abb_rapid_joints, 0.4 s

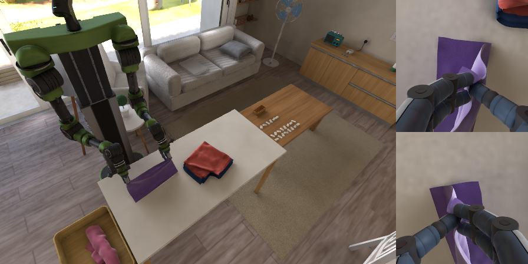R joints -22 -8 108 -20 -61 -150, 472 -100 929, 7 0 -100, -99 8 -7, 0, tips 0 -12 145, 12 -1 146, -12 0 146. L joints -7 -12 111 -11 -57 -164, 467 195 924, 7 1 -100, 99 10 7, 0, tips 0 17 143, 12 5 144, -12 4 144. Torso joints 756. Base. Camera 1217 -205 2140, -49 45 -75, 62 78 5
T_ROB_R: MoveAbsJ [-22.1,-7.7,108.1,-20.5,-61.1,-149.9], vmax, fine, tool0;
T_ROB_R: g_MoveTo 0.0;
T_ROB_R: Set_thumb [0.0,-12.2,145.0];
T_ROB_R: Set_index [11.5,-1.2,146.2];
T_ROB_R: Set_middle [-11.5,-0.2,146.1];
T_ROB_L: MoveAbsJ [-7.3,-11.9,111.3,-11.4,-56.7,-164.2], vmax, fine, tool0;
T_ROB_L: g_MoveTo 0.0;
T_ROB_L: Set_thumb [0.0,17.4,143.4];
T_ROB_L: Set_index [11.5,4.6,144.4];
T_ROB_L: Set_middle [-11.5,4.3,144.1];
Set_torso [756.1];
Set_base [0.0,0.0,0.0];

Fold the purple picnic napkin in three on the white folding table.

T_ROB_R: MoveAbsJ [-23.3,-10.6,107.4,-22.1,-58.3,-147.1], vmax, fine, tool0;
T_ROB_R: Set_thumb [0.0,3.0,138.2];
T_ROB_R: Set_index [11.5,-11.6,140.4];
T_ROB_R: Set_middle [-11.5,-11.8,140.1];
T_ROB_L: MoveAbsJ [-7.6,-14.7,110.4,-12.2,-53.1,-162.9], vmax, fine, tool0;
T_ROB_L: Set_thumb [0.0,7.6,139.5];
T_ROB_L: Set_index [11.5,10.9,141.1];
T_ROB_L: Set_middle [-11.5,11.1,140.4];
Set_base [0.1,-0.2,0.0];
